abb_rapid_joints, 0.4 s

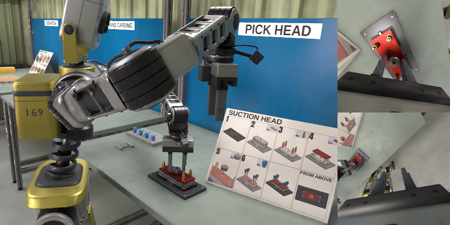R joints 129 59 -100 105 -64 108 -132, 379 -278 372, 0 0 -100, 0 -100 0, 40. L joints 78 27 -98 108 -105 81 162, 373 59 63, 0 0 -100, -98 20 0, 38. Torso joints 478. Base. Camera 133 -929 563, 19 94 -27, 98 -19 3
T_ROB_R: MoveAbsJ [129.3,59.1,-100.2,105.0,-64.3,107.6,-132.3], vmax, fine, tool0;
T_ROB_R: g_MoveTo 40.4;
T_ROB_L: MoveAbsJ [77.8,26.5,-97.6,107.7,-104.7,81.2,161.6], vmax, fine, tool0;
T_ROB_L: g_MoveTo 37.7;
Set_torso [477.9];
Set_base [0.0,0.0,0.0];

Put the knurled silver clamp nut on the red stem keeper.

T_ROB_L: MoveAbsJ [77.7,26.5,-97.4,107.6,-104.8,81.4,163.9], vmax, fine, tool0;
T_ROB_L: g_MoveTo 0.0;
Set_base [-0.2,0.0,0.0];
